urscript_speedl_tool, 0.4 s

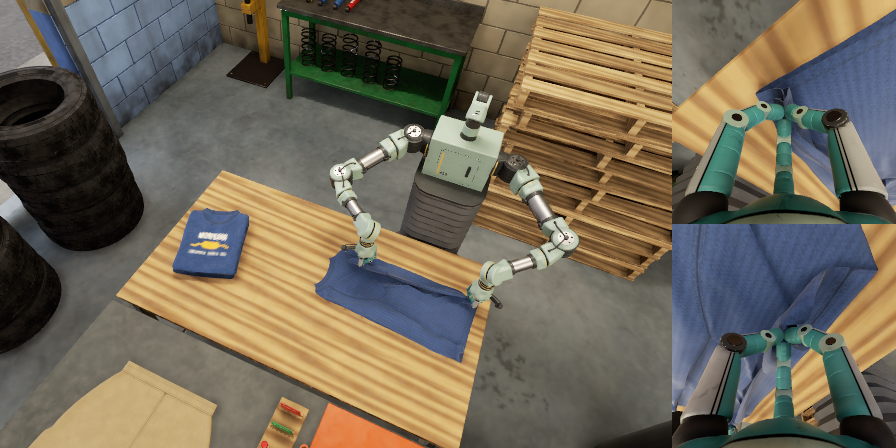R 184 1512 950, 1 100 1, 42 -1 91, 2, tips 0 -9 144, 8 4 144, -8 4 144. L 648 1553 788, 0 100 0, -45 0 -89, 1, tips 0 9 144, 7 -4 143, -7 -4 143. Base. Camera 1604, 3 80 60, 100 -4 0

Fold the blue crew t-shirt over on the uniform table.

speedl(in_tool([0.003, -0.048, 0.075, 0.00, 0.00, 0.00]), a=5) # right
rq_move(195) # right
set_thumb([0.000, 0.000, 0.000]) # right
set_index([0.000, 0.000, 0.000]) # right
set_middle([0.000, 0.000, 0.000]) # right
speedl(in_tool([0.001, 0.013, 0.024, 0.00, 0.00, 0.00]), a=5) # left
rq_move(196) # left
set_thumb([0.000, 0.000, 0.000]) # left
set_index([0.000, 0.000, 0.000]) # left
set_middle([0.000, 0.000, 0.000]) # left
set_base([0.000, 0.000, 0.000])
